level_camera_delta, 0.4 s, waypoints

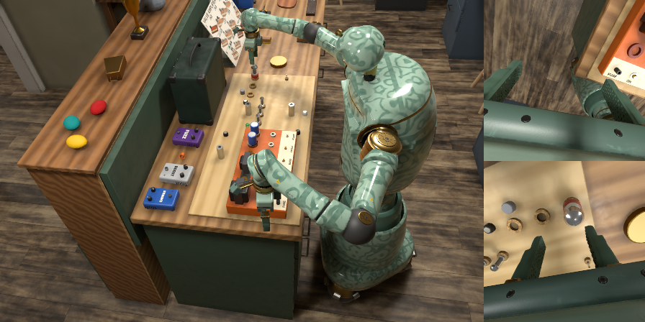R -36 1134 1731, 1 100 -1, 27 1 96, 56. L -10 1036 752, 0 100 0, 5 0 100, 110. Base. Camera 2079, -6 73 68, 100 8 0

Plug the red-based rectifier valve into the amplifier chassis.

R498528519501503501500 L500500500 B500500500
